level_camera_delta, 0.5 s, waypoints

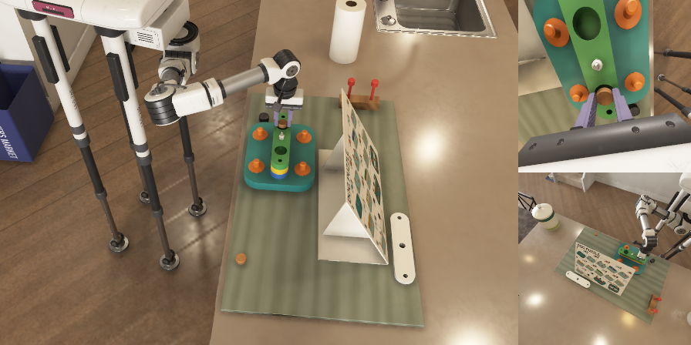R 85 1102 1161, 0 100 0, -100 0 8, 29. Base. Camera 1226, 1 76 65, 100 -1 0

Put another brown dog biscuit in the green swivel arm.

R500502500501500500515
